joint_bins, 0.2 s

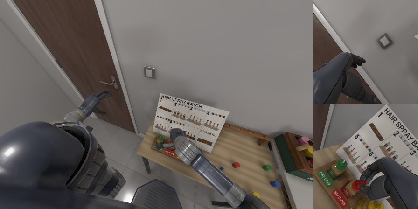R joints 27 28 -91 111 -1 -81 49, 377 41 135, 5 2 -100, 92 38 5, 6, tips 15 36 124, 24 57 125, 6 57 126, -10 43 56, -22 42 51. L joints 95 6 -18 114 78 -81 -58, 365 453 293, 71 1 -71, -71 -1 -71, 96, tips 15 12 123, 21 -106 124, 4 -106 125, -13 -107 122, -28 -104 102. Torso joints 733. Base. Camera 105 32 733, 62 26 -74, 39 -92 0

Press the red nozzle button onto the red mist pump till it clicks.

131 127 126 127 127 130 128 0 128 128 128 128 128 128 128 128 128 128 128 128 128 128 128 128 128 128 128 128 128 128 255 128 128 128 128 128 128 128 128 128 128 128 128 128 128 128 128 128 128 128
